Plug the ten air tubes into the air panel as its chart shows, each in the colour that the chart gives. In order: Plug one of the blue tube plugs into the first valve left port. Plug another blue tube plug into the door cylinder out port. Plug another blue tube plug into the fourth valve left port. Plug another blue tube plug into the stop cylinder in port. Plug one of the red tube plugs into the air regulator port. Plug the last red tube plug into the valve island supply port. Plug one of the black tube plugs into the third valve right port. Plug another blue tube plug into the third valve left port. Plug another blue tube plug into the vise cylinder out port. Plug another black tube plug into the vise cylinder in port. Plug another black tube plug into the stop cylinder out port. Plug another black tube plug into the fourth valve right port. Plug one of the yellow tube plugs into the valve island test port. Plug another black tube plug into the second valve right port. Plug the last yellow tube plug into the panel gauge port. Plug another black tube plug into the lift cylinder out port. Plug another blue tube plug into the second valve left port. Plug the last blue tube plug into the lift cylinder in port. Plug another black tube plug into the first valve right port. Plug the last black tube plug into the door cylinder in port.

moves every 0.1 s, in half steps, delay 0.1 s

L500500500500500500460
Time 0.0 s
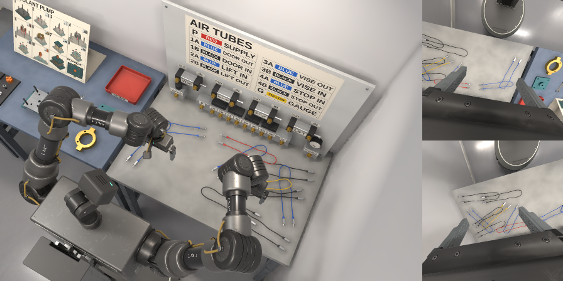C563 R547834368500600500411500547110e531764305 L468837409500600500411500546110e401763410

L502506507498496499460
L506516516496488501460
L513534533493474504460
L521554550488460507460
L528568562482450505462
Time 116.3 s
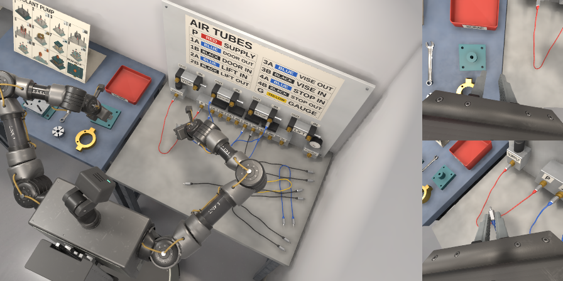C563 R484884461464579550587509549012e549818380 L408876467519594529582500443028e336798450

R470462581499562502500
R474460580499562502500
R476462581499562502500
R478462583499562502500e369470555
R483466580501558502500
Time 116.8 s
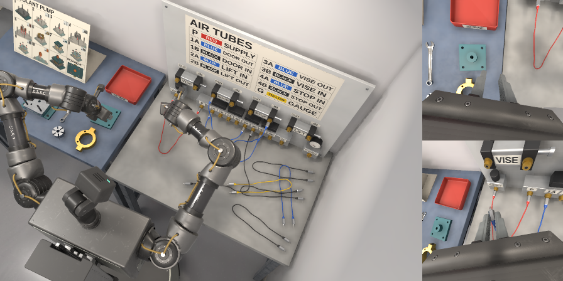C563 R476874485496579562599513490012e517809400 L408876467519594529582500443028e336798450

R486474575502552501500
R498494564502538501500
R507510554502524501500
R514518537
R512516522
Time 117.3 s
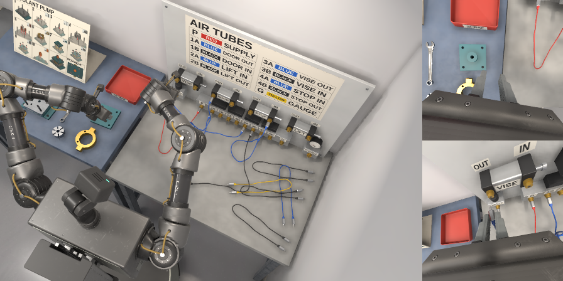C563 R474871502516578560589515457012e494812408 L408876467519594529582500443028e336798450

R507510510
hold
hold
hold
hold
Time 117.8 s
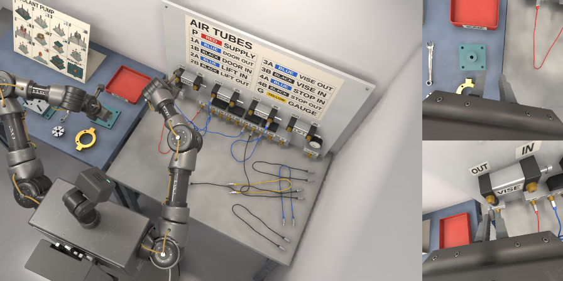C563 R475873504516578561589515457012e493814409 L408876467519594529582500443028e335798450

hold
R502500499
hold
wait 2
R501502502
R504502507
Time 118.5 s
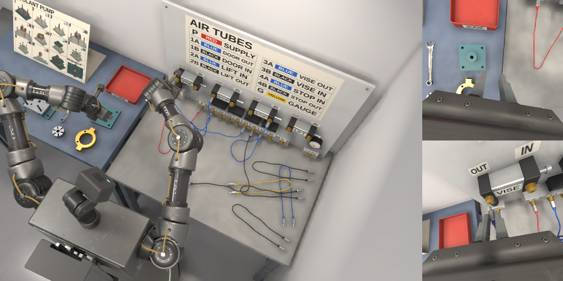C563 R476873504516578561589515457012e494814409 L408876467519594529582500443028e335798450

R507502510
R509500513
R510500515
R509500517
R508500517
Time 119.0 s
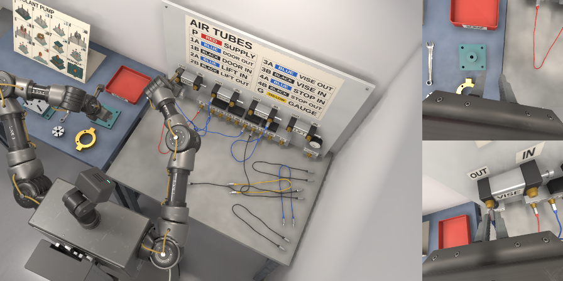C563 R477873507516579560589515457012e491816409 L408876467519594529582500443028e335798450

R508500517502502499500
hold
hold
R501500502
R499500498
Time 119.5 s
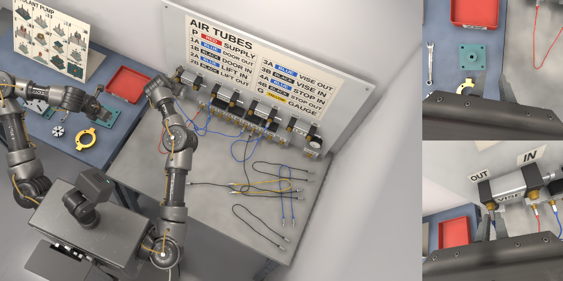C563 R478873508516578560589515457012e490816410 L408876467520594529582500443028e335798450

R497498495
hold
hold
hold
R497498495500500500516
hold
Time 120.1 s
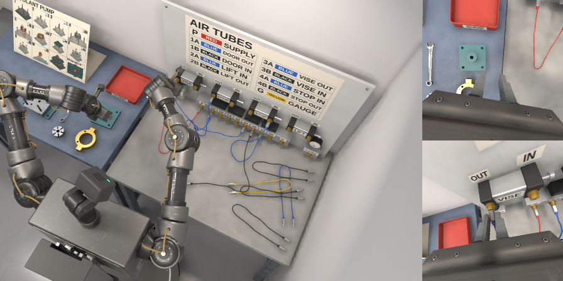C563 R478873508517578561589515456012e491816410 L408876467519594529582500443028e336798450

hold
hold
R499498496
R496492491
R495482476498496499500
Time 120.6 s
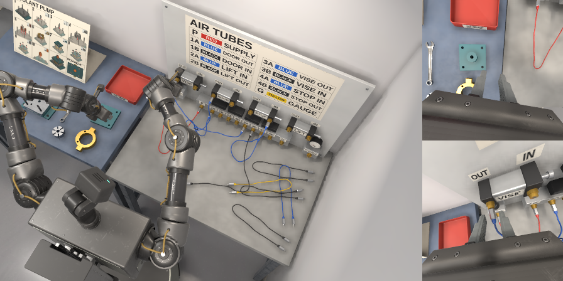C563 R477873507517578561589515457028e492815409 L408876467519594529582500443028e335798450

R492474456498492499500
R498482437500482500500
R508500423499466498500
R519522414499452498500
R523534407499444498500e638502440
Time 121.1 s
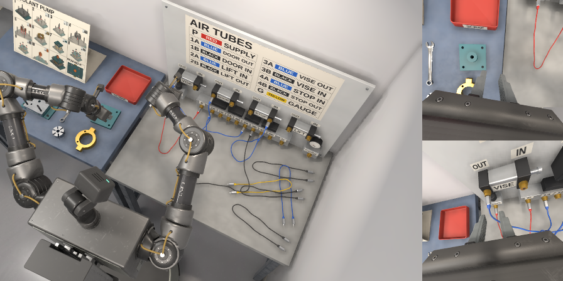C563 R477870492507578562595513473028e514808401 L408876467520594529582500443028e335798450

R525542401499440498500
R525544401499436496500
R528546404499436496500
R535546408499438498500
R543544410499438498500
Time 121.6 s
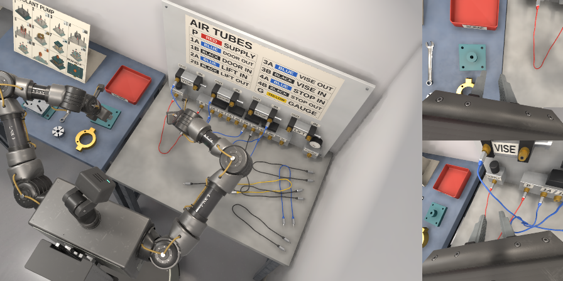C563 R484881468477578558596509526028e545815383 L408876467520594529582500443028e335798450

R549542412501436496500
R551542413501436496500
R551544411501436498500e556530429
R549548410502436499500e546526434
R547552412502438499500e534526447
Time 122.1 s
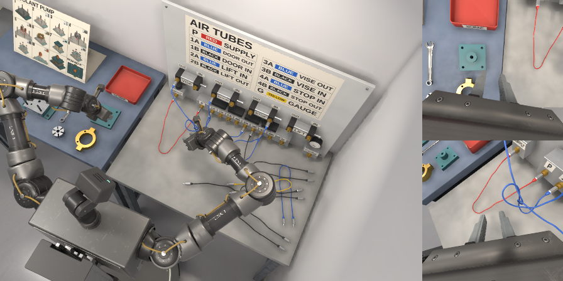C563 R496891445452579539568505573028e562824363 L408876467520594529582500443028e335798450

R542556412502438499500e524524461
R536558413502438499500e517516472
R531556415504438499500e512510481
R530552419504442499500e505504491
R525544430502450499500e502502499
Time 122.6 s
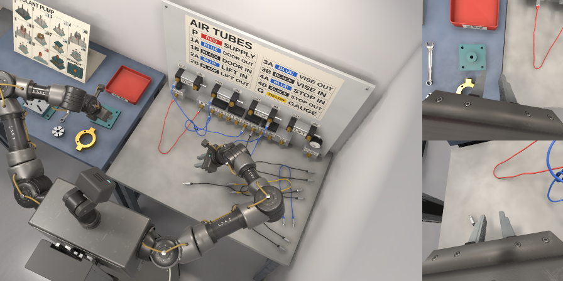C563 R506906422439579511519501598028e567828356 L408876467519594529582500443028e335798450

R519534449500464500500e501502502
R512520472500480500500
R505508489
hold
hold
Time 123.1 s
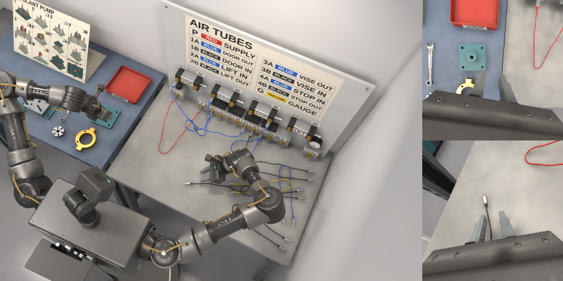C563 R509912413438579498497500600028e567828356 L408876467519594529582500443028e335798450

hold
R500500500
R498500499
R485506496500498500500
R469512491
R454518487500498500500
R443524481500498500500
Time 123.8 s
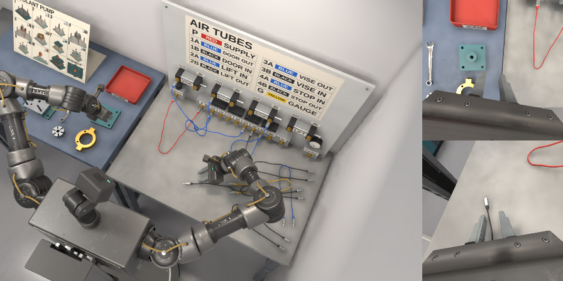C563 R505913412438579498496500600028e566830358 L408876467519594529582500443028e335798450

R447530480
R458530486500498500500
R478526491
R491520495
R499512498
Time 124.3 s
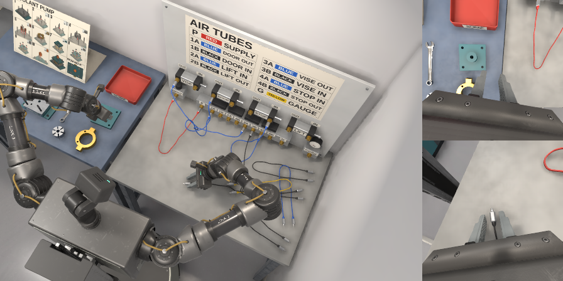C563 R495920408439579496494500600028e565835361 L408876467519594529582500443028e335798450

R500504500500500500472
hold
hold
hold
hold
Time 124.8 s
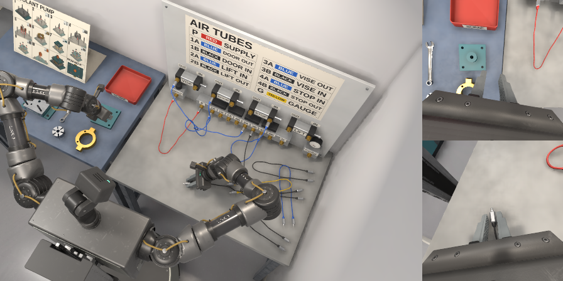C563 R495922408439579496494500600013e565835361 L408876467519594529582500443028e335798450

hold
hold
R504492499
R513480500
R528460504500502500500
R539442509500506500500
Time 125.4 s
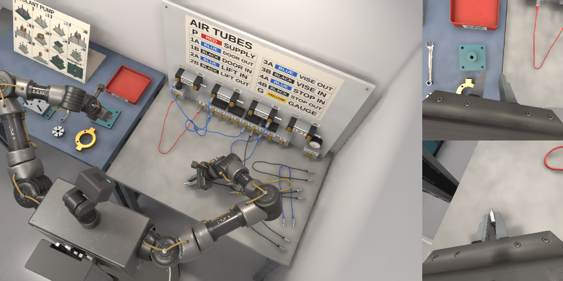C563 R497917408438579497495500600012e566833359 L408876467519594529582500443028e335798450

R537436523500518500500
R526440539500530500500e506470473
R510450559500544500500
R497454574500554500500
R489458580500558500500
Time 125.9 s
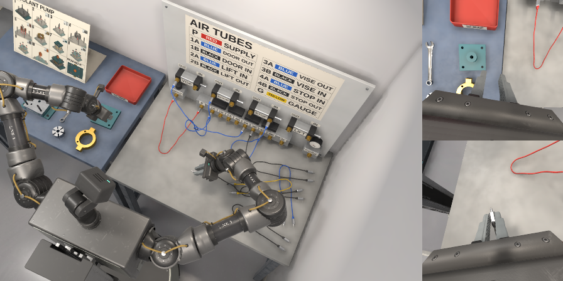C563 R503903420441579515526500597012e568827353 L408876467519594529582500443028e335798450

R487456582500560500500
R485456579502560501500
R486458577502560501500
R484458577500560500500e473470542
R484456577501558498500e464460552
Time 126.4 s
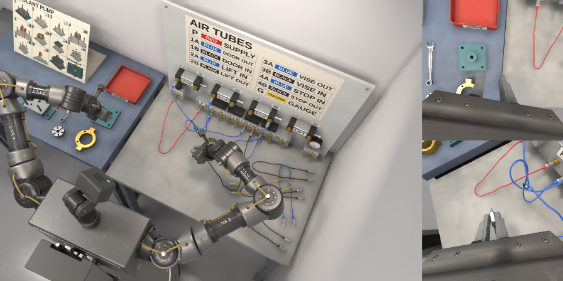C563 R499892441457579544572501570012e564823360 L408876467519594529582500443028e335798450

R484456577501558498500e453458561
R484458577501560498500e445456565
R485460579501560498500e433454572
R487460582501560498500e419452576
R488462582500560500500e409454575
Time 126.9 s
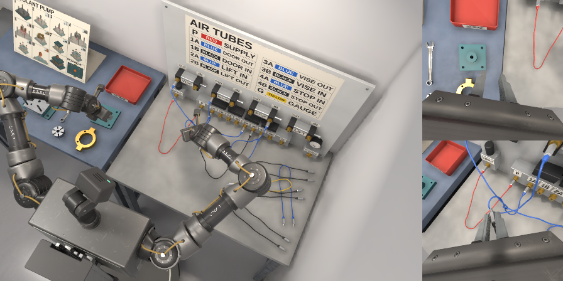C563 R496881462485579559597500524012e548812378 L408876467519594529582500443028e336798450

R488460582501560498500
R491462581501560498500
R493464579501558498500
R498470579501554498500
R501478573501548498500
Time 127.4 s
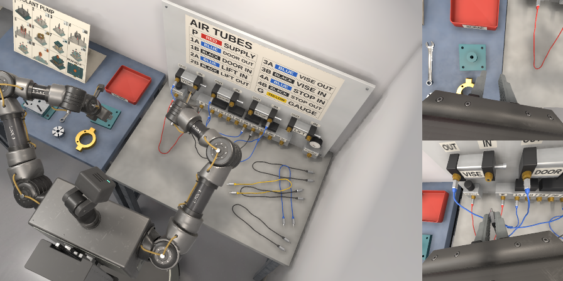C563 R494872483516579559596501473012e520804396 L408876467519594529582500443028e336798450

R507496560501536498500
R511512547501520498500
R514518531500508500500
R512516516500502500500
R507510506
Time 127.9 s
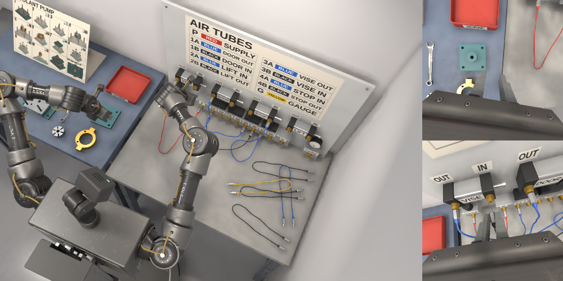C563 R496873494527579555590500456012e507809404 L408876467519594529582500443028e336798450

hold
hold
hold
hold
R503498503
R506496508
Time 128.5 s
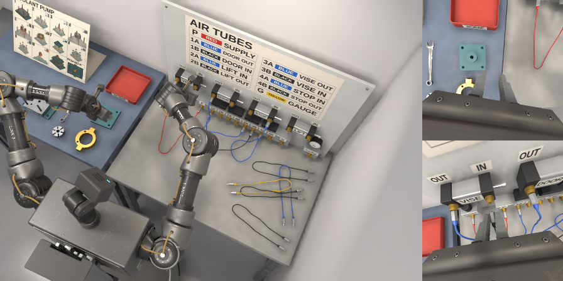C563 R496874494527579555590500456012e507809404 L408876467519594529582500443028e335798450

R506498514
R508498517
R509498519
R511498518
R509498519
